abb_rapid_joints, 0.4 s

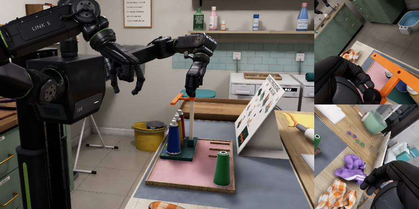R joints 163 72 -129 116 97 -81 34, 439 -324 346, 1 -8 -100, 100 9 0, 34, tips 13 16 104, 20 63 106, 5 63 105, -8 34 55, -18 33 50. L joints 114 46 -103 90 137 -74 -58, 497 140 250, 1 1 -100, 14 99 1, 20, tips 14 -23 104, 20 -56 105, 5 -56 105, -8 -33 49, -18 -33 44. Torso joints 706. Base. Camera 766 -1007 500, -33 91 -25, 94 34 0
T_ROB_R: MoveAbsJ [162.8,71.8,-129.1,116.2,96.8,-81.1,33.6], vmax, fine, tool0;
T_ROB_R: g_MoveTo 33.8;
T_ROB_R: Set_thumb [12.8,16.2,104.5];
T_ROB_R: Set_index [20.3,62.6,105.8];
T_ROB_R: Set_middle [5.5,62.7,105.4];
T_ROB_R: Set_ring [-8.1,33.6,55.4];
T_ROB_R: Set_little [-18.0,33.0,49.7];
T_ROB_L: MoveAbsJ [114.2,45.8,-102.9,89.8,137.0,-73.8,-58.4], vmax, fine, tool0;
T_ROB_L: g_MoveTo 20.0;
T_ROB_L: Set_thumb [13.6,-23.5,104.2];
T_ROB_L: Set_index [19.8,-55.6,105.3];
T_ROB_L: Set_middle [4.5,-56.4,105.1];
T_ROB_L: Set_ring [-7.6,-33.2,48.9];
T_ROB_L: Set_little [-18.0,-33.4,44.1];
Set_torso [706.1];
Set_base [0.0,0.0,0.0];

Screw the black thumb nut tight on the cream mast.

T_ROB_R: MoveAbsJ [162.7,71.8,-129.2,116.1,96.8,-81.0,33.5], vmax, fine, tool0;
T_ROB_R: Set_thumb [12.6,15.9,104.3];
T_ROB_R: Set_index [19.6,62.2,105.1];
T_ROB_R: Set_middle [5.6,63.1,105.4];
T_ROB_R: Set_ring [-8.1,33.8,55.2];
T_ROB_R: Set_little [-17.9,33.0,49.7];
T_ROB_L: MoveAbsJ [134.0,50.5,-122.0,112.3,108.5,-48.1,12.2], vmax, fine, tool0;
T_ROB_L: g_MoveTo 34.2;
T_ROB_L: Set_thumb [13.5,-15.5,104.2];
T_ROB_L: Set_index [19.8,-62.1,105.3];
T_ROB_L: Set_middle [4.5,-63.1,105.2];
T_ROB_L: Set_ring [-7.6,-33.1,51.1];
T_ROB_L: Set_little [-18.0,-33.2,47.3];
